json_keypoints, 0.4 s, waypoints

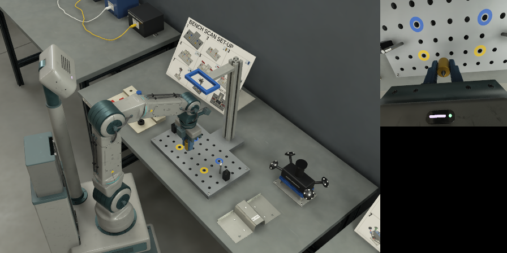R 392 124 85, 0 1 -100, 37 -93 -1, 24. Base. Camera 4 -1141 1504, 21 68 -70, 96 -28 2
{"arm": {"points": [392.2, 123.1, 205.3, 384.0, 144.4, 85.4, 400.6, 103.3, 85.1]}, "base": [0.0, 0.0, 0.000]}

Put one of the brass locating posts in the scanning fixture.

{"arm": {"points": [430.2, 37.8, 199.7, 424.0, 53.7, 79.7, 436.8, 21.9, 79.7]}}
